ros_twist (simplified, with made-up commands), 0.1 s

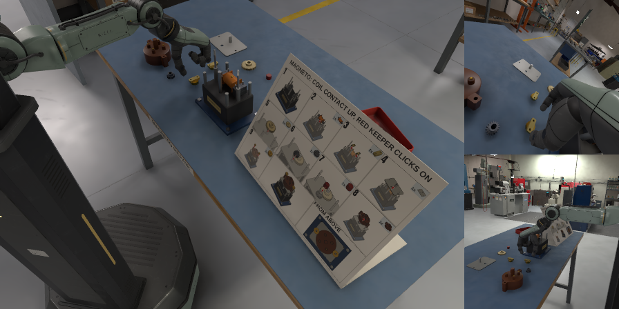R 415 -259 66, 0 0 -100, 72 -70 0, 31, tips 19 21 148, 20 91 150, 8 52 90, -13 48 80. Base. Camera -461 -545 738, 63 12 -77, 17 -99 -2

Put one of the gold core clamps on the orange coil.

twist: {linear: {x: 0.000, y: 0.000, z: -0.100}, angular: {x: 0.00, y: 0.00, z: 0.00}}
gripper: {position: 0.031}
thumb: {thumb_x: 0.000, thumb_y: 0.000, thumb_z: 0.000}
index: {index_x: 0.000, index_y: 0.000, index_z: 0.000}
middle: {middle_x: 0.000, middle_y: 0.000, middle_z: 0.000}
ring: {ring_x: 0.000, ring_y: 0.000, ring_z: 0.000}
cmd_vel: {linear: {x: 0.000, y: 0.000}, angular: {z: 0.00}}
